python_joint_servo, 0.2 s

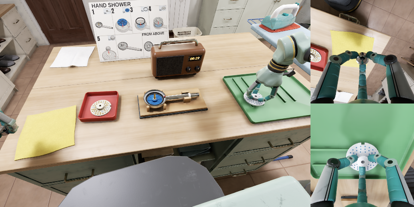R joints 100 76 -115 80 -112 91 12, 431 -579 32, 0 0 -100, -81 59 0, 27, tips 0 -21 147, 20 13 147, -18 10 146. L joints 89 64 -78 112 -130 124 136, 435 352 140, 0 0 -100, -67 74 0, 24, tips 0 20 147, 17 -10 146, -18 -9 146. Torso joints 362. Base. Head -15 50. Camera 99 -20 532, 62 -17 -77, -26 -97 0
right.servo_j([1.753, 1.322, -2.005, 1.398, -1.949, 1.580, 0.213])
right.gripper.move(0.027)
right.move_thumb(0.000, -0.021, 0.147)
right.move_index(0.020, 0.013, 0.147)
right.move_middle(-0.018, 0.010, 0.146)
left.servo_j([1.551, 1.125, -1.368, 1.949, -2.268, 2.169, 2.376])
left.gripper.move(0.024)
left.move_thumb(0.000, 0.020, 0.147)
left.move_index(0.017, -0.010, 0.146)
left.move_middle(-0.018, -0.009, 0.146)
torso.move(0.362)
base.move(0.000, 0.000, 0.000)
head.move(-0.262, 0.871)

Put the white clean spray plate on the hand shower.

right.servo_j([1.765, 1.325, -2.004, 1.400, -1.955, 1.596, 0.206])
right.gripper.move(0.012)
right.move_thumb(0.000, -0.009, 0.142)
right.move_index(0.006, 0.002, 0.140)
right.move_middle(-0.004, 0.003, 0.140)
left.gripper.move(0.009)
left.move_thumb(0.000, 0.011, 0.142)
left.move_index(0.007, -0.002, 0.141)
left.move_middle(-0.007, -0.002, 0.141)
head.move(-0.260, 0.871)
